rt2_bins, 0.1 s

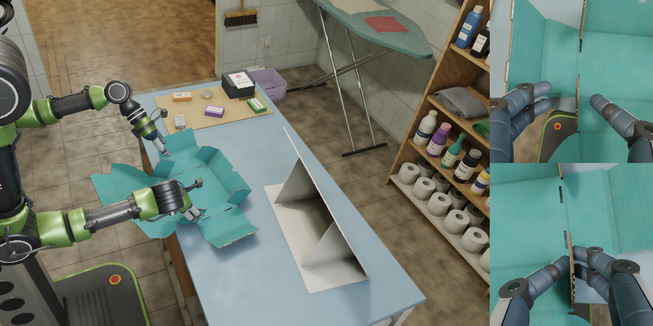R 441 -135 68, 46 4 -89, 7 -100 0, 0, tips 0 -7 144, 12 7 146, -12 5 146. L 421 117 129, 42 1 -91, 8 -100 2, 43, tips 0 30 145, 12 -30 146, -12 -31 146. Base. Camera 204 -879 1025, 34 64 -69, 91 -42 6

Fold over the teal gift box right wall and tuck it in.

0 128 128 128 128 128 128 255 128 128 128 128 128 128 128 128 128 126 127 127 129 127 128 166 128 128 128 128 128 128 128 128 128 128 128 128
